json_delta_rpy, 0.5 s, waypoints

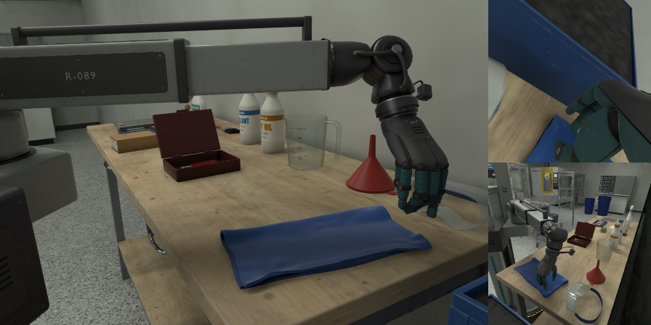R 235 -695 76, 16 12 -98, -78 -59 -20, 32, tips 15 27 122, 21 85 123, 4 64 123, -13 69 119, -28 70 108. Camera -396 -612 311, 91 30 -27, 30 -95 -4

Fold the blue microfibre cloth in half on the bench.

{"arm": {"position": {"x": 0.0, "y": 0.0, "z": 14.0}, "rotation": {"roll": 0.1, "pitch": 0.0, "yaw": 0.0}, "grip": 0.41, "thumb": {"thumb_x": 0.0, "thumb_y": -8.0, "thumb_z": 0.0}, "index": {"index_x": 0.0, "index_y": -9.0, "index_z": 0.0}, "middle": {"middle_x": 0.0, "middle_y": 12.0, "middle_z": 0.0}, "ring": {"ring_x": 0.0, "ring_y": 7.0, "ring_z": 0.0}, "little": {"little_x": 0.0, "little_y": 7.0, "little_z": -1.0}}}
